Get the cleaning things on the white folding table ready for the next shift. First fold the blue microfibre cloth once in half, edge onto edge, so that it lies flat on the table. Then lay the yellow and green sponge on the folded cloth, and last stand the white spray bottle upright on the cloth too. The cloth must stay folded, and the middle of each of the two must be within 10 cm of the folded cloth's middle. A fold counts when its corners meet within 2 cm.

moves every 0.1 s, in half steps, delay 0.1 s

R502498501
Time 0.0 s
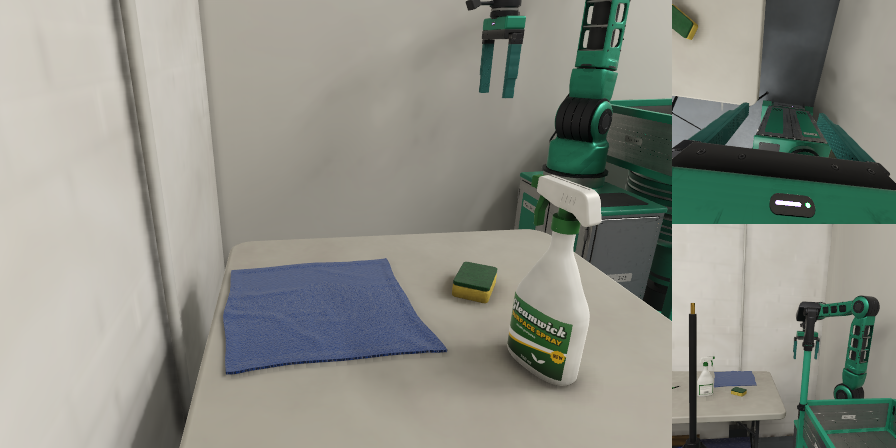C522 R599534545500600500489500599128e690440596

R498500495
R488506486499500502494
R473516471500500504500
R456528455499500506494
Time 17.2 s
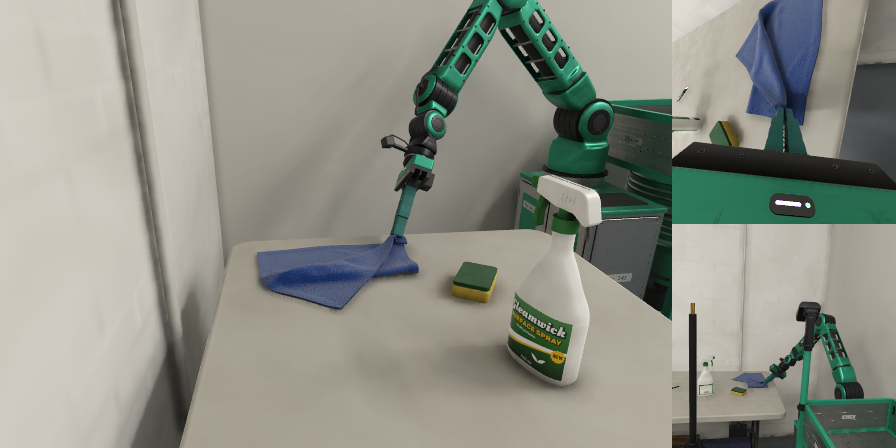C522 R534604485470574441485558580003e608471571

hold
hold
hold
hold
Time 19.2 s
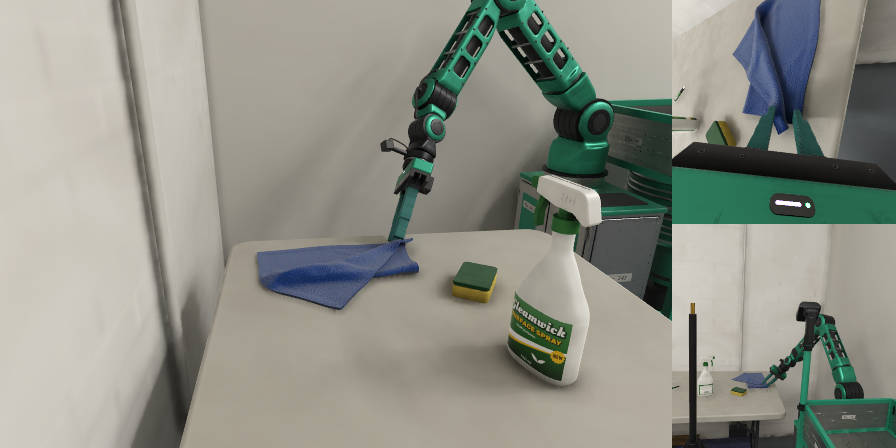C522 R534606485470575441485558580033e607472570

hold
hold
hold
hold
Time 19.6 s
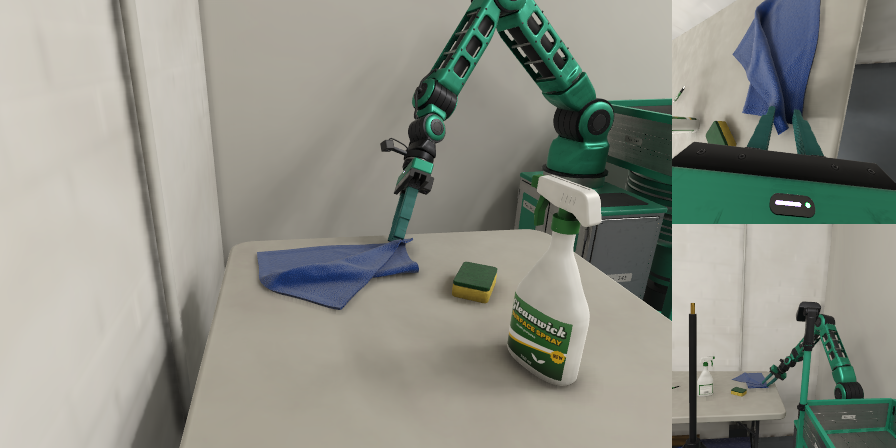C522 R534606485470575441485558580033e607472570

hold
hold
hold
hold
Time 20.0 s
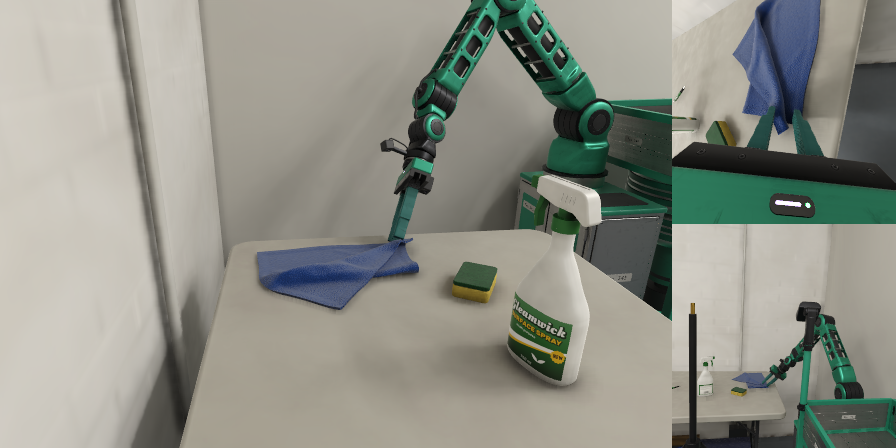C522 R534606485470575441485558580033e607472570

hold
hold
hold
hold
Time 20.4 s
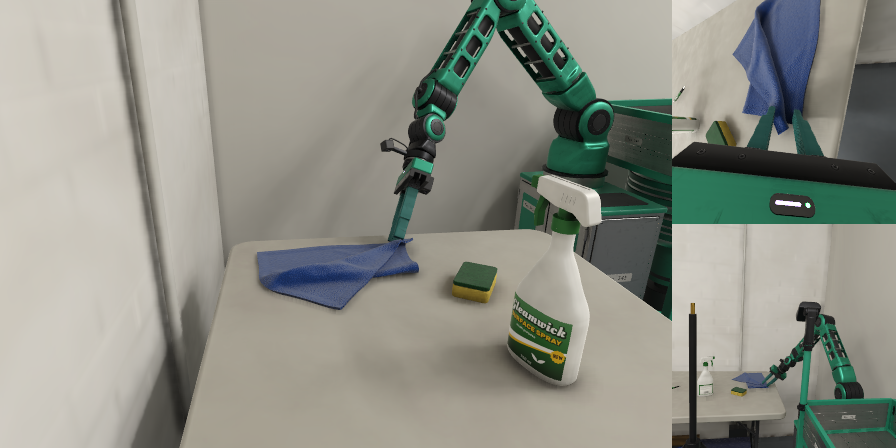C522 R534606485470575441485558580033e607472570

hold
hold
hold
hold
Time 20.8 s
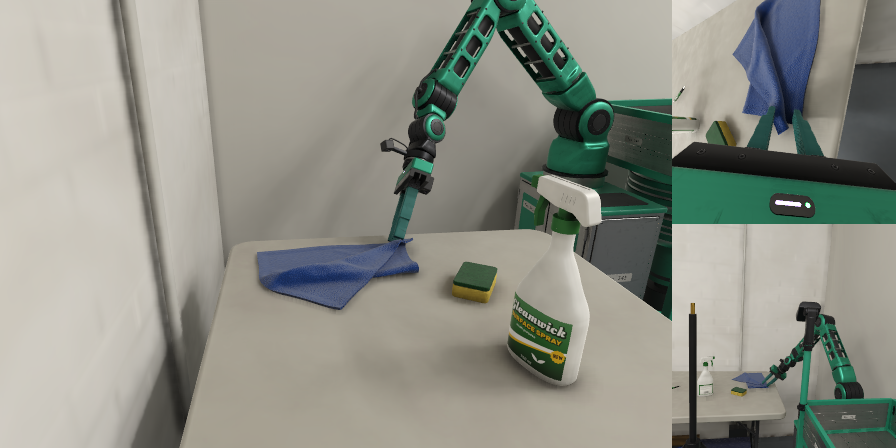C522 R534606485470575441485558580033e607472570

hold
hold
hold
hold
